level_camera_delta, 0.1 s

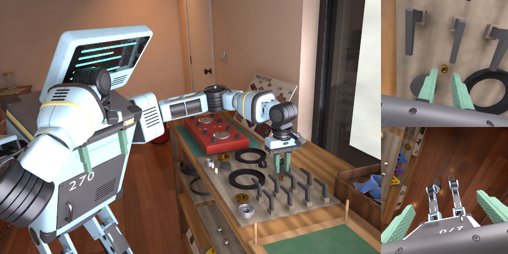R -251 329 724, 0 100 0, -60 0 -80, 110. L 288 522 958, 0 100 0, -98 0 -22, 26. Base. Camera 1479, -3 33 94, 100 8 0

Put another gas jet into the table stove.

R500500500 L500502500500501500500 B500500500
